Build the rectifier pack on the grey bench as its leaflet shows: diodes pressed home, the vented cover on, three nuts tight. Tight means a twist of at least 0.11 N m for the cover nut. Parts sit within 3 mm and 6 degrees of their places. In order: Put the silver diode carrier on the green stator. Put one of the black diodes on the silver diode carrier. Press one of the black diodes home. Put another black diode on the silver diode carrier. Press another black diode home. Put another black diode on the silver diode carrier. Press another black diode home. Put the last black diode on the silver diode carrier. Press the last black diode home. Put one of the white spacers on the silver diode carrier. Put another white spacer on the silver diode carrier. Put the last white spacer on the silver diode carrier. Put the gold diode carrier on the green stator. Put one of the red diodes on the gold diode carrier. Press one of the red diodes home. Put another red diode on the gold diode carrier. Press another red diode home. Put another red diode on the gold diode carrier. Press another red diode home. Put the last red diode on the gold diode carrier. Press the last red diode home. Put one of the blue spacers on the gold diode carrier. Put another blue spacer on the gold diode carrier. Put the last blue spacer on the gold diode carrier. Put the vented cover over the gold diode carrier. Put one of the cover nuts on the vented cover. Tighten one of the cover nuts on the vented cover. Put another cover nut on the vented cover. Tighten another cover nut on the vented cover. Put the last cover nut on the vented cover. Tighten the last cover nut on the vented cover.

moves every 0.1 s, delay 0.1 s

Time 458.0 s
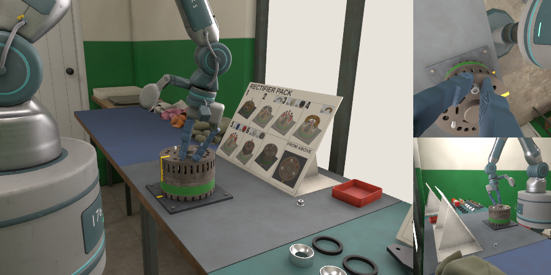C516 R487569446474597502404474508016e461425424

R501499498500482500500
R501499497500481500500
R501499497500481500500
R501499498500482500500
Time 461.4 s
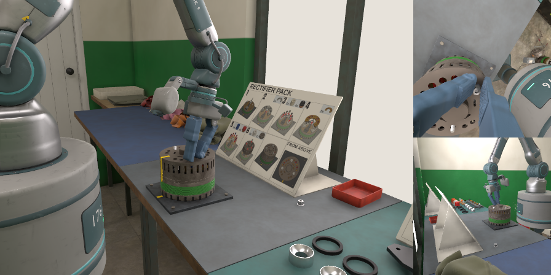C516 R490570444479597484426474438011e460426430

R497499499500514500500
R497499499500514500500
R497499500500515500500
R497499500500515500500
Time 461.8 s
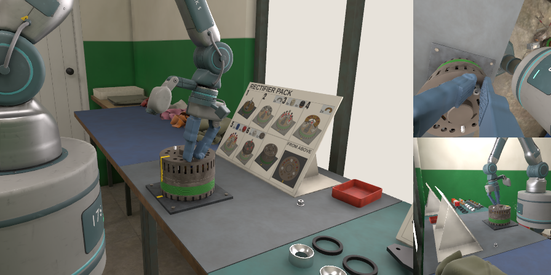C516 R489570445477597489414474456011e461426428

R497499500500515500500
R497499500500514500500
R497499500500514500500
R497499500500515500500
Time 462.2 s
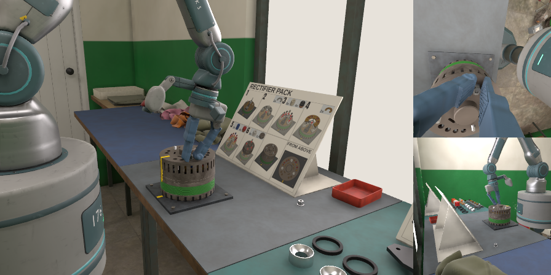C516 R488570445475597494407474476011e461426426

R497499500500515500500
R497499500500514500500
R497499500500514500500
R497499500500515500500
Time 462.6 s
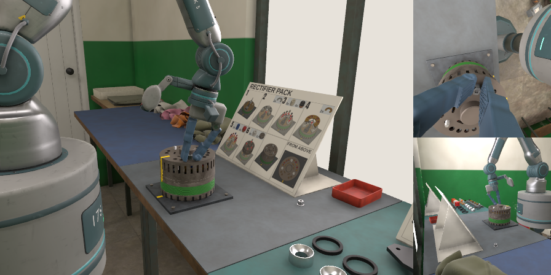C516 R488570445474597500403474497011e461425425

R497499501500515500500
R498499501499514500500
R498499501499514500500
R498499501500515500500
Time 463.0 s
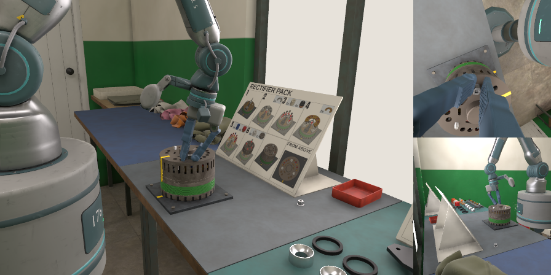C516 R487570446474597505405474518011e461425423

R498499501501515500500
R498499501500514500500
R498499501500514500500
R498499501500515500500
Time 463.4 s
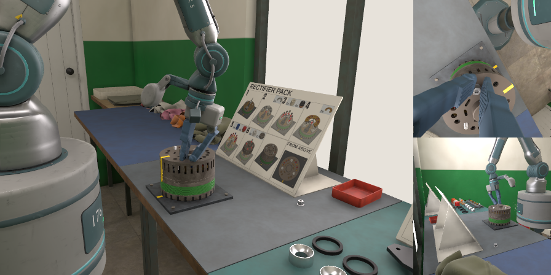C516 R487570446476597510411474538011e460424422

R498499501500515500500
R498499501500514500500
R498499501500514500500
R498499502500515500500
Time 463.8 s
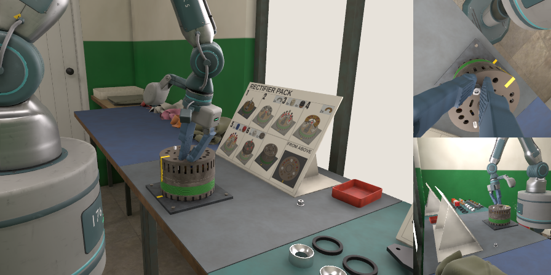C516 R487570447479597516422474557011e460423420

R499499502500515500500
R499499501500514501500
R499499501500514501500
R499499502500515500500
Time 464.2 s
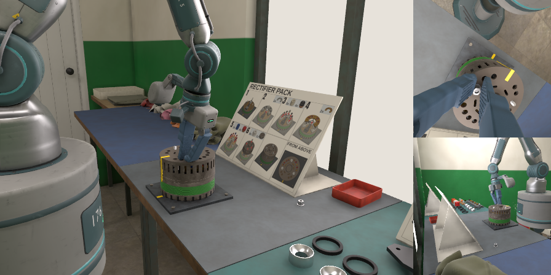C516 R487570448482596520436473572011e459422419

R499499502500515500500
R499499502500514500500
R499499501500514500500
R499499501500512500500
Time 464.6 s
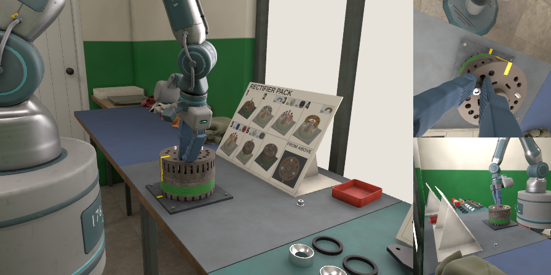C516 R487570448487596523454473585011e458421419

R499499501500509500500
hold
R499499500
hold
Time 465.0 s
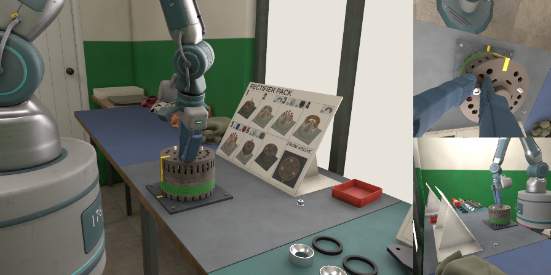C516 R487570449489596524463473589011e457421418

hold
hold
R499498500500500500514
R499498500500500500505
hold
R499498500500500499500
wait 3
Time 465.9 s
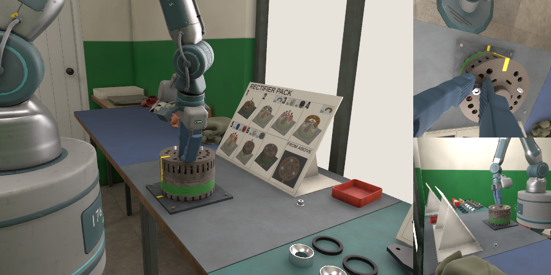C516 R487569449490596524463474589016e456421418

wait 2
R499499500
R499498500500499500500
R499498499500496500500
R499499498500492500500
R498499498500487500500
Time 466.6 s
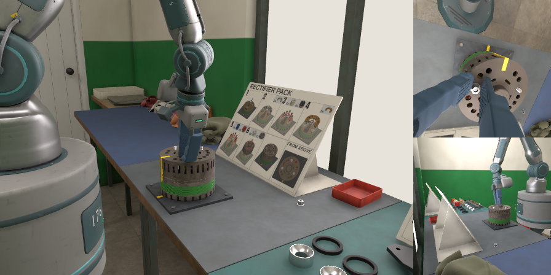C516 R487569449489597524461474588016e456421418

R498499497500483500500
R499499497500481500500
R499499497500481500500
R499498497500482500500
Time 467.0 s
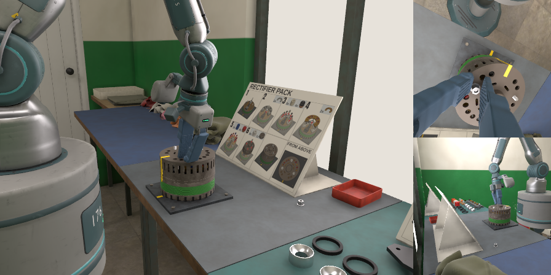C516 R486569448484596521442474577016e458422419

R499498497500482500500
R499499497499481500500
R499499497499481500500
R499499497500482500500
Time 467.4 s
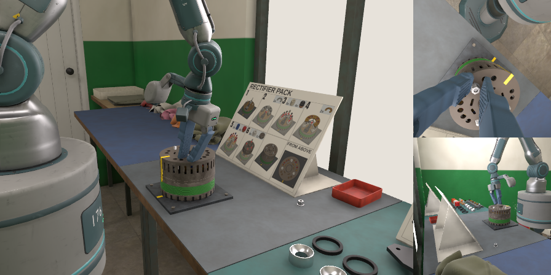C516 R486569447479597515423474558016e459423420

R500499497500482500500
R500499497500482500500
R500499498500482500500
R500499497500482500500
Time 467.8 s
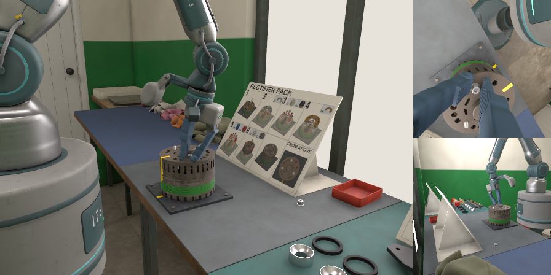C516 R487569446476597509410474535016e460424422

R501499497500481500500
R501499497500481500500
R500499498499482500500
R500499498499482500500
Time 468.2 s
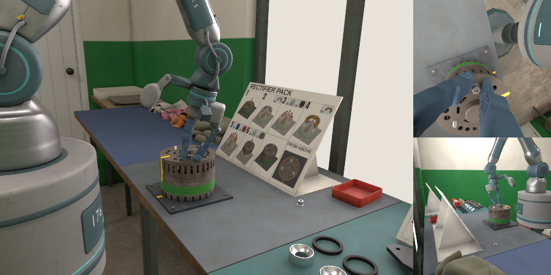C516 R487569445474596502404474508016e461425424

R501499498500482500500
R501499498500482500500
R501499498500481500500
R501499498500481499500
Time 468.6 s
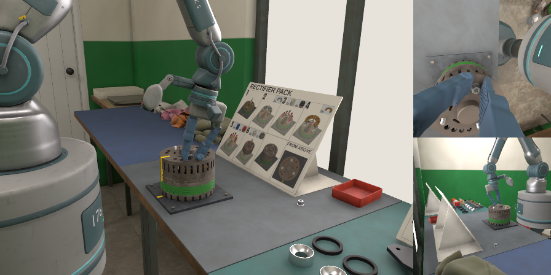C516 R488569445474596495405474482016e461425426

R501499498500482499500
R501499498500482500500
R502499498500482500500
R502499498500482500500
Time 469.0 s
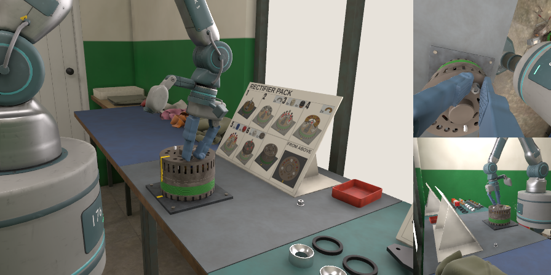C516 R489569445477597488414474457016e460426428

R501499498500482500500
R501499499500481500500
R501499499500482499500
R501499499500485499500
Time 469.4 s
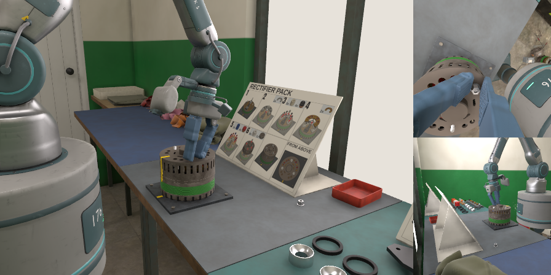C516 R490569444481596482429474435016e459426430

R500499499500489500500
R500499499500494500500
hold
hold
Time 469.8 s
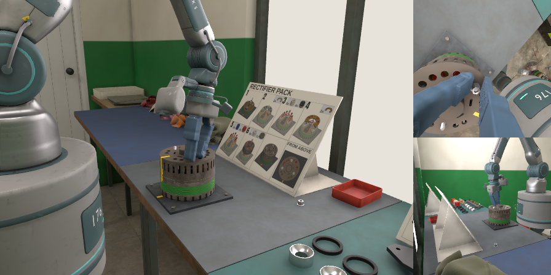C516 R490569444484597479441474423016e459426431

R498499499
R498500500500500500493
R499500500
hold
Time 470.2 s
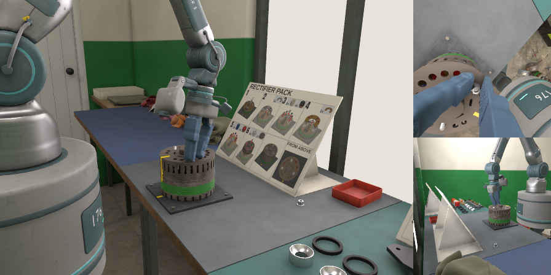C516 R490570445485597479441474423012e458426431

R499499499500500500496
hold
hold
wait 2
R499499499501501499500
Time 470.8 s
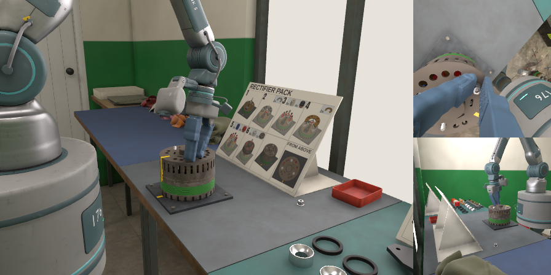C516 R490570445484596479441474423011e459426431

R499499498501504499500
R498499498500507500500
R498499498500510500500
R498499498500513500500
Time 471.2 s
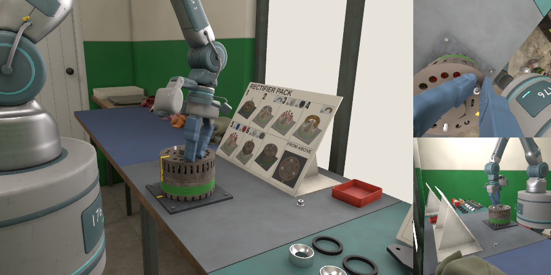C516 R490570445483597480436474428011e459426431

R497499498500515500500
R497499498500515500500
R497499499500515500500
R497499499500515500500
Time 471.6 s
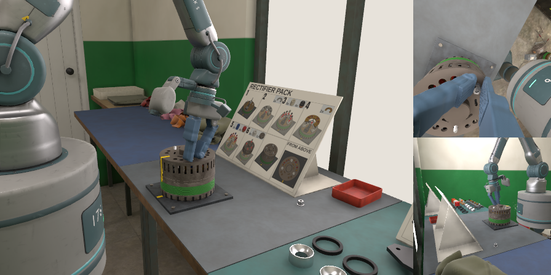C516 R489570445480597485422474443011e460426430

R497499499500515500500
R497499499500514500500
R497499499500515500500
R497499499500515500500
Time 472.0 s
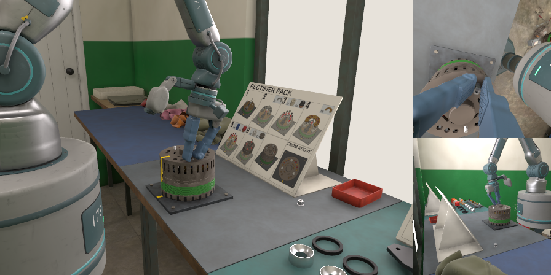C516 R489570445477597489412474461011e460426428

R497499499500515500500
R497499499500515500500
R497499499500515500500
R497499500500515500500
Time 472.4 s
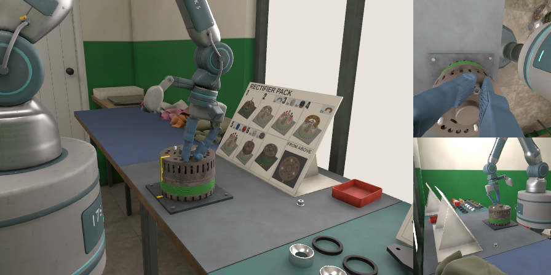C516 R488570445475597495405475481012e461425426

R497499500500515500500
R497499500501515500500
R497500500501515500500
R497500500500515500500
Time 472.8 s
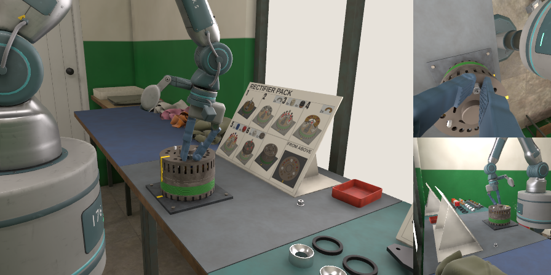C516 R488570446475597501403475502012e461425425

R497500500500515500500
R497500500500515500500
R497500500500515501500
R497500500500515501500
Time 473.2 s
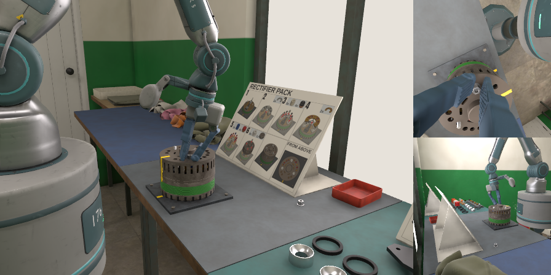C516 R487570446476597506406475523013e460424423

R498500500500514500500
R498500501500514500500
R498500501500515500500
R498500501500515500500
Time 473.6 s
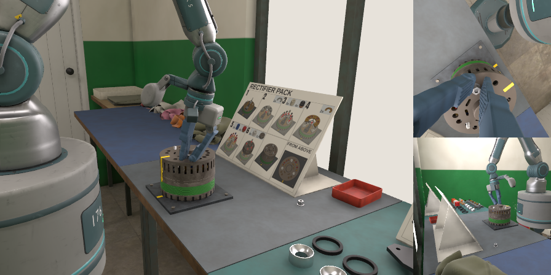C516 R487570447477597511413474543013e460424421

R498500501500515500500
R498500501500514500500
R498500501500514500500
R498500502500514500500
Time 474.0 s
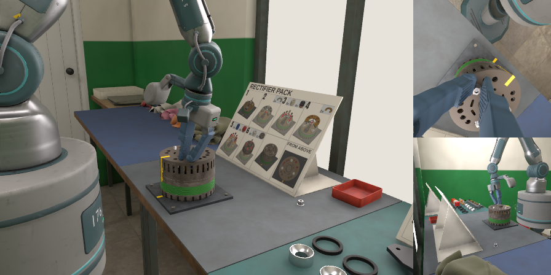C516 R487570447480597516425475561012e459423420

R498500502500515500500
R498500502500515500500
R499500502501515500500
R499500502501515500500
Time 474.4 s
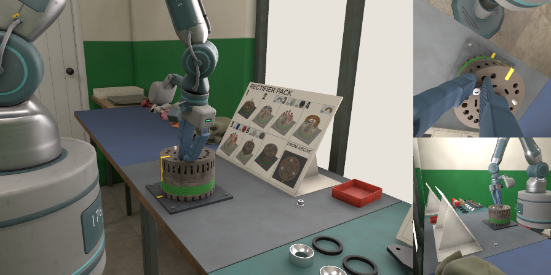C516 R487570448484597520440475576012e458422419

R499500502500515500500
R499500502500514500500
R499500502500512500500
R499500501500509500500
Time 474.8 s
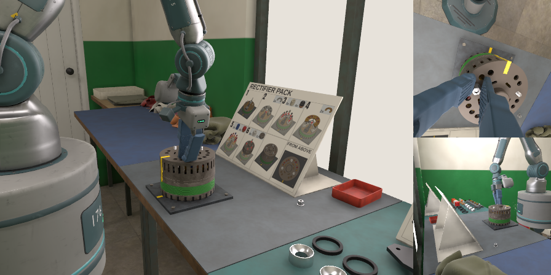C516 R487570449489597523457474586013e457421419

R499500501500505500500
hold
hold
hold
R498500500500500501514
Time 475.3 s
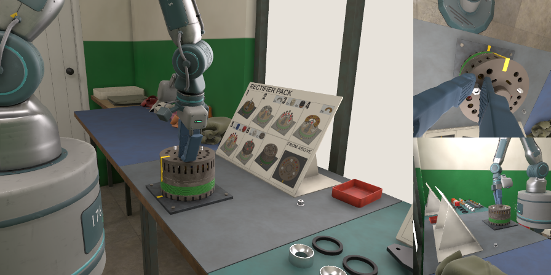C516 R487570449490597524462474589013e456421419

R498500500500500501503
hold
R499499500
hold
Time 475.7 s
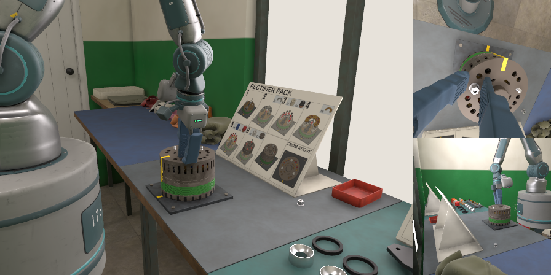C516 R486569449490597524463474589019e456421419

hold
R499498499500499500500
R499498499500496500500
R499498498500492500500
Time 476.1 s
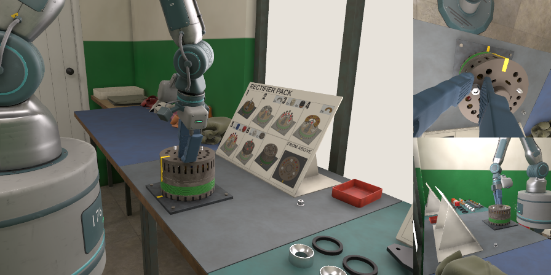C516 R487570449489597523462474589016e456421419

R499499498500488500500
R500499498500485500500
R500499498501484500500
R499499498501484500500
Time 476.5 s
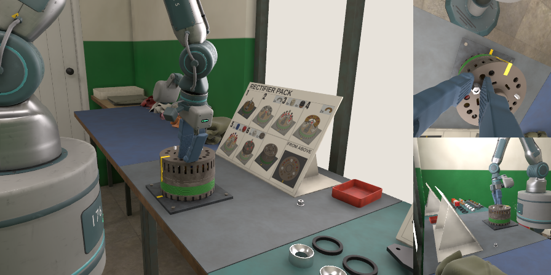C516 R487569448485597521446474580016e457422419

R499499498500487500500
R498499499500490500500
R499500499500494500500
hold
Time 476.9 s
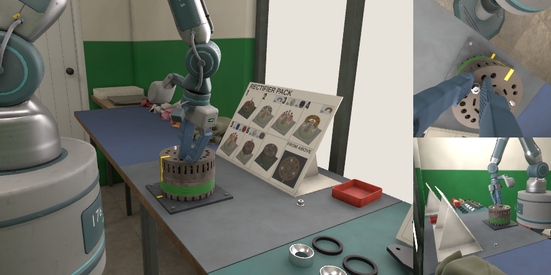C516 R487570448481596519432473569016e459422420

R499499499
hold
hold
hold
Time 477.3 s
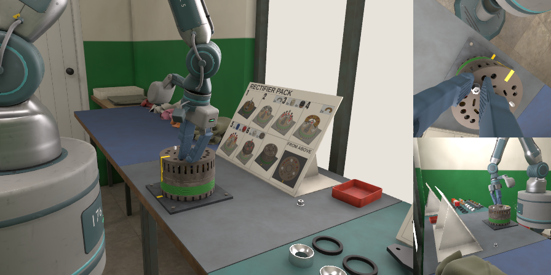C516 R487570448481596519432474568016e459422420

R500499499500503499500
R500499498500506499494
hold
hold
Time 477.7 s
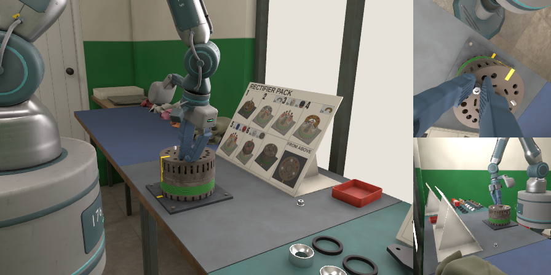C516 R487570448483597519435474572012e458422419

R500499498500500500497
hold
hold
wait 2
R499499499500500500494
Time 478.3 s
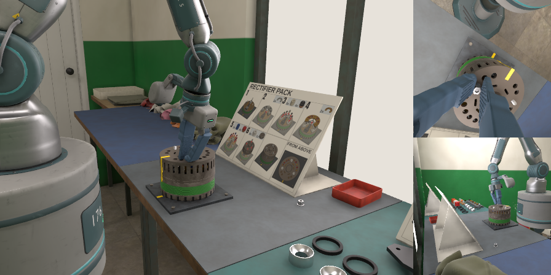C516 R487570448483597520435474572011e459422419

hold
hold
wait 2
R499499499499501499500
R499499499499503499500
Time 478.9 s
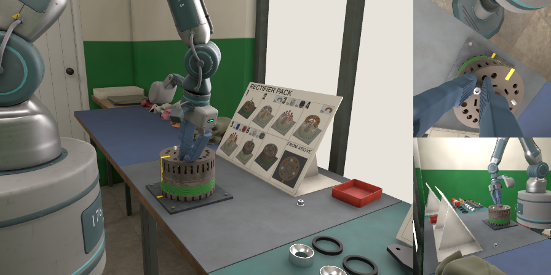C516 R487570448482596520435474572011e459422419

R499499499500504500500
R499499499500504500500
R499499499500504500500
hold
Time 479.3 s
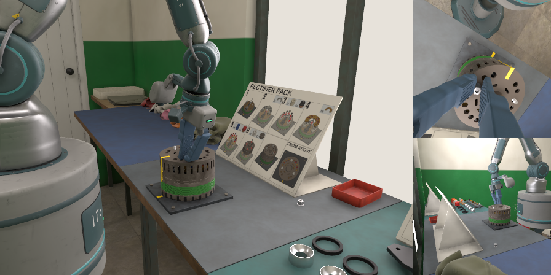C516 R487570448484597520439474575011e458422419

R499499499500502500500
hold
R499499499500502499500
hold
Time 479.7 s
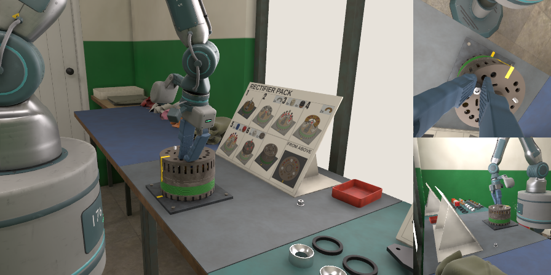C516 R487570448484597520440474576011e458422419

R499499499500502500500
R499499499500503500500
hold
R499499499500502500500
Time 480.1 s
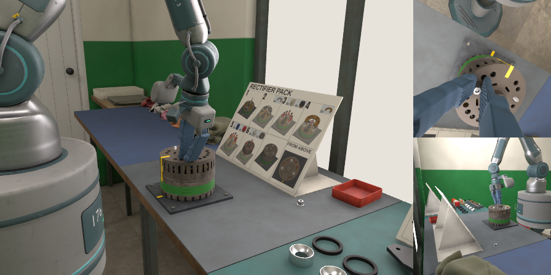C516 R487570448485597521442474577011e458422419

R499499499500502500500
R499499499500503500500
R499499499500504500500
R499499499500504500500
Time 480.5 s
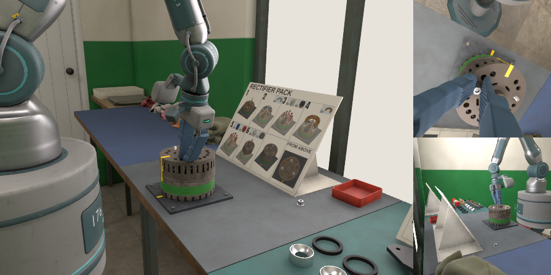C516 R487570448485597522444474579011e458422419

R499499499499503500500
R499499499499503500500
hold
R499499499500502500500
